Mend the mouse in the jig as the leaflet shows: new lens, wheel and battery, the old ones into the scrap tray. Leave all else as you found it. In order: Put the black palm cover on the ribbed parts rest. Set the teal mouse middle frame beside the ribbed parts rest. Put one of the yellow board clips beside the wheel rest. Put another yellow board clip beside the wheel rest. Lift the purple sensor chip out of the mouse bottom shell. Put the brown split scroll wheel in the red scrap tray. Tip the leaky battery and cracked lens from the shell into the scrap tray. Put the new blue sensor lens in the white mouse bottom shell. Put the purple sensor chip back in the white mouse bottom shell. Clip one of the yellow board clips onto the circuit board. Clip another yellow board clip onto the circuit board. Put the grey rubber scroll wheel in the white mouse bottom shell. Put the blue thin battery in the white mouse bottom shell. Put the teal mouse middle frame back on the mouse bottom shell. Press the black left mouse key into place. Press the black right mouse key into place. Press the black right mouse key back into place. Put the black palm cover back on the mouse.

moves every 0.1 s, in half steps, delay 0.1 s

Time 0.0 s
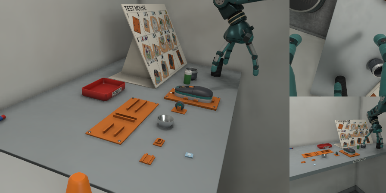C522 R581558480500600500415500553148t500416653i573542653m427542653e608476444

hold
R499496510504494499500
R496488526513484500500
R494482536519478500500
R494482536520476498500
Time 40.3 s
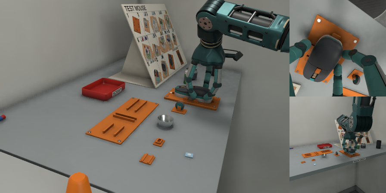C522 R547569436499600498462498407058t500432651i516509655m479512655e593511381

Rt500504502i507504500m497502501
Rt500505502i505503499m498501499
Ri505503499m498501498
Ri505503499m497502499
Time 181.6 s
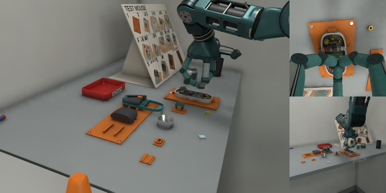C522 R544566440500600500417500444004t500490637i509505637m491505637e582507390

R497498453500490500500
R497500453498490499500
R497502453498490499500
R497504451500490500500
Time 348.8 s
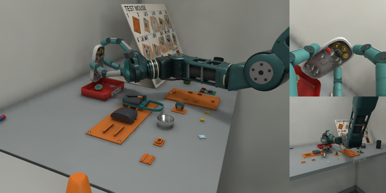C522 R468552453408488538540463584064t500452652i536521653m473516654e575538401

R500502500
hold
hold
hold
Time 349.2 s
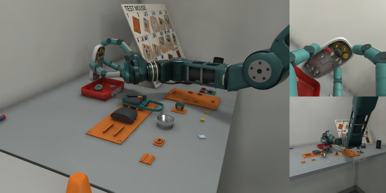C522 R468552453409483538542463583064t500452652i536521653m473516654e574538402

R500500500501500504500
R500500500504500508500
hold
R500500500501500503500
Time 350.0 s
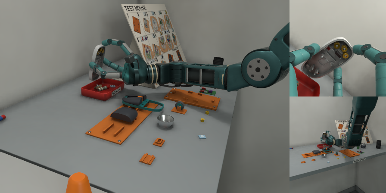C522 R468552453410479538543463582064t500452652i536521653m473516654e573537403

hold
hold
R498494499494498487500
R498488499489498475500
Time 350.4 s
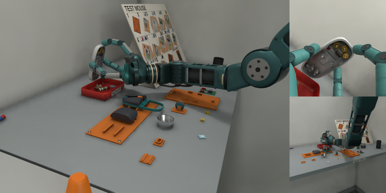C522 R468552453410479538543463582064t500452652i536521653m473516654e573537403

R500486500487500468500
R500488500486500466500
R499486502486500466500
R497486501486500466500
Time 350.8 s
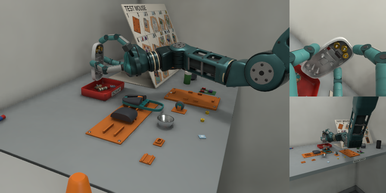C522 R468550453407503538534462586064t500452652i536521653m473516654e575538401

R497488501486502466500
R497488501485502468500
R497488503485500468500
R499490504487500470500
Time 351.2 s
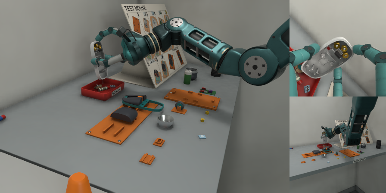C522 R467548454412530537525464590064t500452652i536521653m473516654e571535404

R499492502490500480500
R503494499497498489500
R516496491509492492500
R529494482520486496500
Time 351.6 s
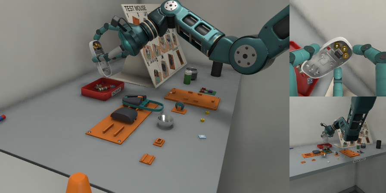C522 R468547454418546534519466592064t500452652i536521653m473516654e566531408

R536496480526482498500
R537494483527480494500
R535494484526478492500
R534494486527478490500
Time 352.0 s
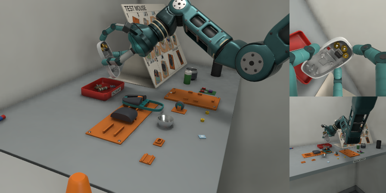C522 R475546450415543531506450586064t500452652i536521653m473516654e570535405

R534496486527478490500
R530496485524480491500
R520498492515488494500
R507498498
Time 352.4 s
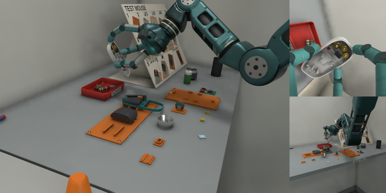C522 R482545447414543525489434574064t500452652i536521653m473516654e573536404

hold
hold
hold
hold
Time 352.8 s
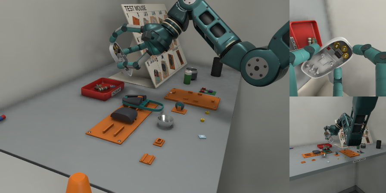C522 R483545447414544525487433573064t500452652i536521653m473516654e573537404

R513498494512492496500
R527498490522484490500
R533498490527482490500
R535498490530484493500
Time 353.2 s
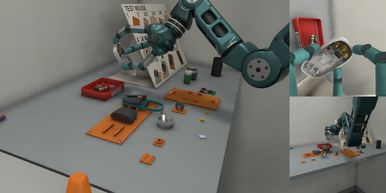C522 R487544445414545523478426564064t500452652i536521653m473516654e574537403

R535500490534486494500
R533498490535488495500
R532500487533490496500
R534500488531490496500
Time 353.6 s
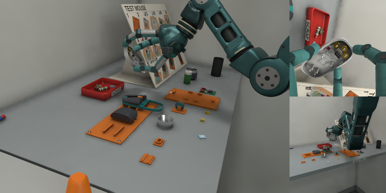C522 R494544443413542525470414540064t500452652i536521653m473516654e578541399

R533500490532488494500
R532500494530488493500
R530500493528488492500
R532502494526488492500
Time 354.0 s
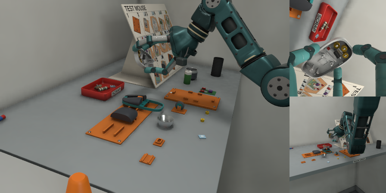C522 R501544441412540527463409517064t500452652i536521653m473515654e583544393

R532502494524486491500
R532502494522486490500
R532502494522486490500
R531502496520486490500
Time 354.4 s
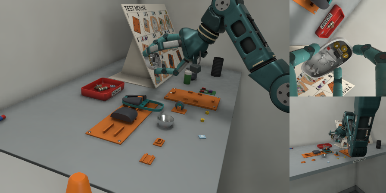C522 R508544440412542525456410496064t500452652i536521653m473515654e587546389

R529502495518484489500
R529500495518484489500
R528500497518484489500
R528504497516482491500
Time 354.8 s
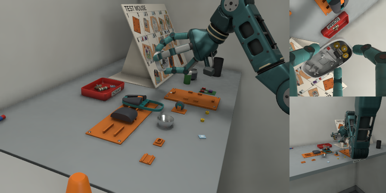C522 R515545438413545520451416477064t500452652i536521653m473515654e590547387

R530504499518482491500
R530504499524484491500
R528504499526484492500
R526504498526484492500
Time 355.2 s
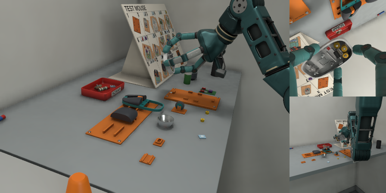C522 R521546438414549516449425458064t500452652i536521653m473515654e594548385

R526506498524484491500
R523508499524484491500
R523508499524484491500
R525508500522482490500
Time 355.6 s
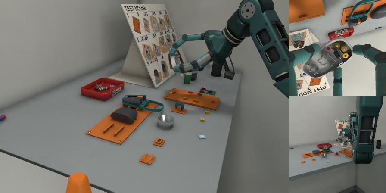C522 R527547438415551515451438439064t500452652i536521653m473515654e598549380

R525508502521482488500
R525508502520484485500
R523508501516484482500
R520510503515486480500
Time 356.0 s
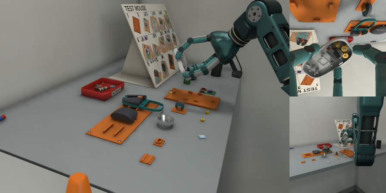C522 R532549438419558512455453424064t500452652i536521653m473515654e601550377

R518510504516486478500
R518510502516484476500
R516510501515484475500
R516510501513484475500
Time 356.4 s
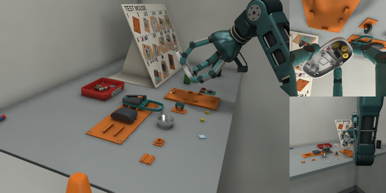C522 R537552439429570510458470414064t500452652i536521653m473515654e601550378

R515510501513484475500
R515512501511484474500
R514514503509484473500
R512514502509484473500
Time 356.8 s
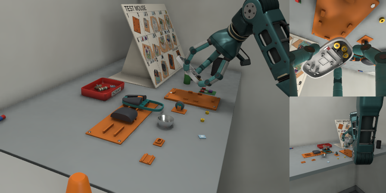C522 R540555439443581509465486407064t500452652i536521653m473515654e599549379

R510514501506484475500
R510514501506484475500
R509514503506484475500
R508516501504484474500
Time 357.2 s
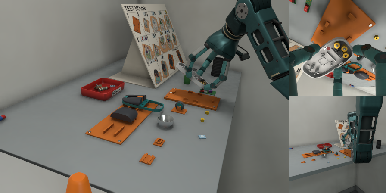C522 R543558439459591508475497403064t500452652i536521653m473516654e597549381

R506518500503484473500
R506520500501484473500
R504518501500484475500
R503518503500484475500
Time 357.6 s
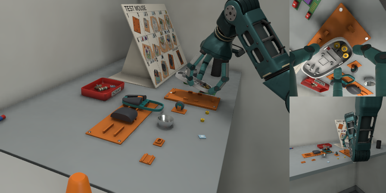C522 R545563439477597505487502401064t500452652i536521653m473516654e594548383

R501520503499484472500
R502522501498484474500
R502522501496490482500
R502520501496496488500
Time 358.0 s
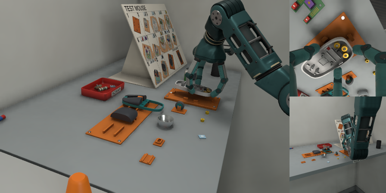C522 R546567440496600502499502400064t500452652i536521653m473516654e590547385

R500512500496498494500
hold
hold
hold
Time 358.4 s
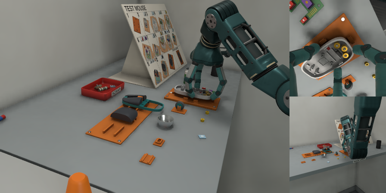C522 R546569440499600499501499400064t500452652i536521653m473516654e589547386

R503502499500502500500
R504506499
R503508499
hold
R500502500
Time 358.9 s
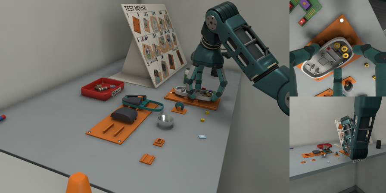C522 R547571439499600499500499400064t500452652i536521653m473516654e590547385

hold
hold
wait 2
R497500501
hold
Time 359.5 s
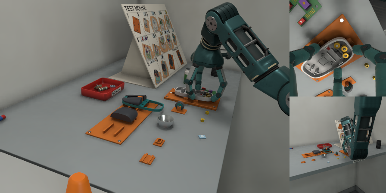C522 R547571440499600499500499400064t500452652i536521653m473516654e590547385

R500502500
R500506500
R500506500
R500506500
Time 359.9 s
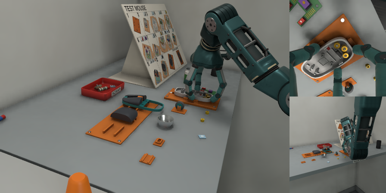C522 R547572440499600499500499400064t500452652i536521653m473516654e590547385

hold
R501504498
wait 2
Rt500490500i508504500m498501500
Rt500484499i509505500m496502500
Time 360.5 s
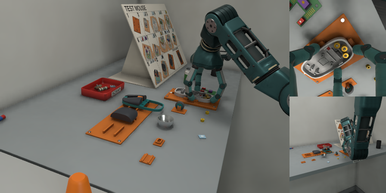C522 R547572440499600500500500400064t500452652i536521653m473516654e590548385

Rt500482499i510506500m495503500
R500502500t500490499m495503500
R500500500t500503500i502501500m498501500
Rt500509501i499499500m500500501
